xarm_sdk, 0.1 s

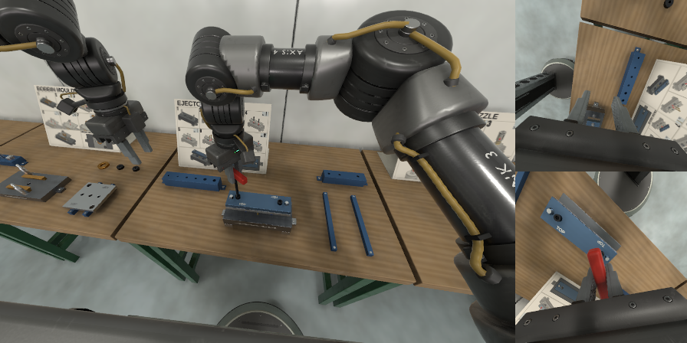R 452 100 219, 0 0 -100, -78 63 -1, 18. L 452 345 284, 0 0 -100, 100 -6 0, 40. Base. Camera 130 7 578, 69 6 -72, 9 -100 0
right.set_servo_cartesian([452.1, 99.9, 219.0, -179.7, 0.0, -128.7])
right.set_gripper_position(136)
left.set_servo_cartesian([452.1, 344.8, 284.4, -179.8, 0.2, 86.7])
left.set_gripper_position(309)
base.move(0.0, 0.0, 0.0)

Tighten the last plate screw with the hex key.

right.set_servo_cartesian([451.3, 100.1, 219.8, -179.7, 0.0, -128.2])
right.set_gripper_position(0)
left.set_servo_cartesian([452.6, 344.7, 284.3, -179.8, 0.1, 86.7])
